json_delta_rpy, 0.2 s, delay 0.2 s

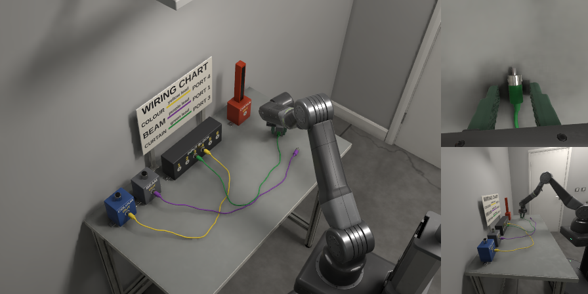R 547 -438 21, 11 -24 -97, -91 -42 0, 36. Camera -45 949 1571, 36 -56 -74, -84 -55 1

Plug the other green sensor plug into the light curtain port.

{"arm": {"position": {"x": -0.3, "y": -0.1, "z": -0.8}, "rotation": {"roll": 0.1, "pitch": 0.1, "yaw": 0.0}, "grip": 0.00}}
